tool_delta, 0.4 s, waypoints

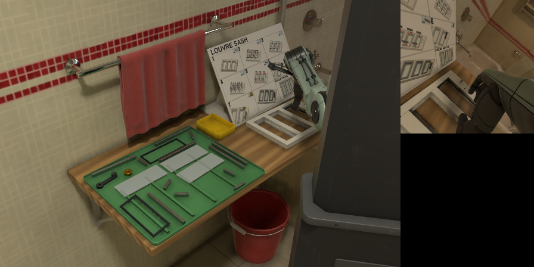R 371 761 1335, 0 100 0, 67 0 74, 35, tips 21 19 135, 21 94 137, 8 52 89, -14 48 80. Base. Camera 832, 0 55 84, 100 0 0

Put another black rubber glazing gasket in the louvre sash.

R545349503496499502499t500500499i500500500m500500499r500500500 B500500500
